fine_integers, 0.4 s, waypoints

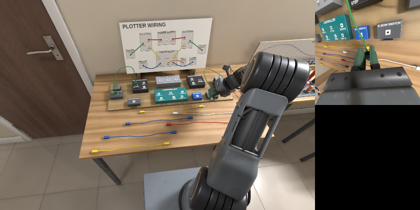R 531 -192 105, 34 38 -86, 7 -92 -38, 14. Base. Head -7 52. Camera 15 158 692, 62 -7 -78, -11 -99 0
53079,-19236,10473,-27044,39,-4973,1378,0,0,0,-1135,8991

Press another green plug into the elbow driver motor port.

61531,-18367,11226,-24777,-891,-11125,0,1,0,5,-1133,8991
